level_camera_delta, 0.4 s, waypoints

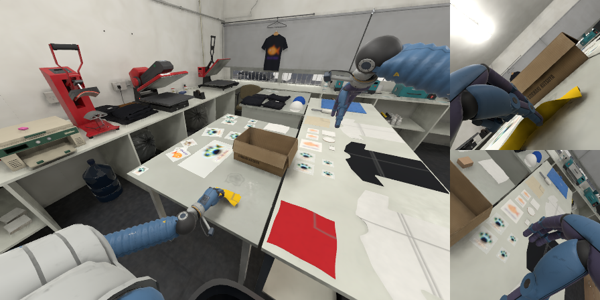R 437 221 561, 0 100 0, 49 0 87, 116, tips 15 -27 139, 23 111 142, 6 111 142, -11 112 137. L -17 618 515, 45 63 63, -37 77 -52, 0, tips 17 -33 144, 15 -48 142, 7 -38 70, -9 -36 58. Camera 649, 0 54 84, 100 1 0

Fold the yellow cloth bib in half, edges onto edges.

R501499497500500500500 L497506493515500489500t501466493i506529483m501500498r500500500
